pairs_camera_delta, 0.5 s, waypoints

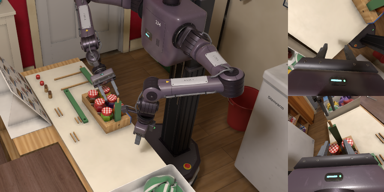R -150 0 1740, 43 87 -24, -90 40 -15, 49. L -17 168 1581, -16 65 74, 32 -68 66, 55. Base. Camera 1280, 7 -77 -64

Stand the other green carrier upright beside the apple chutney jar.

R: position x=-55 y=-72 z=+88 rotation rx=+30.8 ry=+46.3 rz=-2.9 grip=-3 | L: position x=+0 y=-1 z=+0 rotation rx=-0.1 ry=+0.0 rz=+0.0 | base forward=+0 left=+0 turn_left=+0.0
